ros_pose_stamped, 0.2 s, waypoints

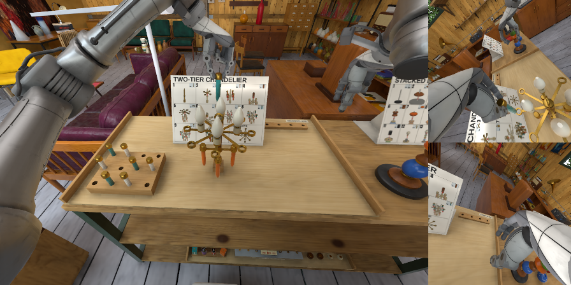R 561 -333 1114, 0 0 -100, 90 -44 0, 46, tips 13 19 134, 25 82 135, 7 82 135, -11 44 71. L 654 8 1149, -1 1 -100, -25 97 1, 8, tips 16 -33 134, 17 -66 135, 7 -48 68, -11 -47 60. Base. Camera 138 0 1332, 74 3 -67, 4 -100 0
right_pose: {position: {x: 0.5607, y: -0.3330, z: 1.1137}, orientation: {x: -0.849, y: -0.529, z: -0.001, w: 0.002}}
right_gripper: {position: 0.0464}
right_thumb: {thumb_x: 0.0134, thumb_y: 0.0194, thumb_z: 0.1343}
right_index: {index_x: 0.0254, index_y: 0.0821, index_z: 0.1352}
right_middle: {middle_x: 0.0069, middle_y: 0.0818, middle_z: 0.1350}
right_ring: {ring_x: -0.0109, ring_y: 0.0437, ring_z: 0.0710}
left_pose: {position: {x: 0.6541, y: 0.0079, z: 1.1486}, orientation: {x: 0.128, y: -0.992, z: -0.005, w: 0.003}}
left_gripper: {position: 0.0082}
left_thumb: {thumb_x: 0.0157, thumb_y: -0.0329, thumb_z: 0.1342}
left_index: {index_x: 0.0166, index_y: -0.0662, index_z: 0.1355}
left_middle: {middle_x: 0.0073, middle_y: -0.0485, middle_z: 0.0675}
left_ring: {ring_x: -0.0107, ring_y: -0.0470, ring_z: 0.0601}
base: {forward: 0.0000, left: 0.0000, turn_left: 0.000}

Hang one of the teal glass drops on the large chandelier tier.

right_pose: {position: {x: 0.5615, y: -0.3435, z: 1.1113}, orientation: {x: -0.844, y: -0.536, z: 0.000, w: 0.003}}
right_thumb: {thumb_x: 0.0139, thumb_y: 0.0189, thumb_z: 0.1346}
right_index: {index_x: 0.0254, index_y: 0.0822, index_z: 0.1352}
right_ring: {ring_x: -0.0109, ring_y: 0.0433, ring_z: 0.0704}
left_pose: {position: {x: 0.6602, y: -0.0045, z: 1.1176}, orientation: {x: 0.130, y: -0.992, z: -0.001, w: 0.000}}
left_gripper: {position: 0.0000}
left_thumb: {thumb_x: 0.0167, thumb_y: -0.0479, thumb_z: 0.1302}
left_index: {index_x: 0.0187, index_y: -0.0512, index_z: 0.1306}
left_middle: {middle_x: 0.0072, middle_y: -0.0485, middle_z: 0.0674}
left_ring: {ring_x: -0.0107, ring_y: -0.0471, ring_z: 0.0602}
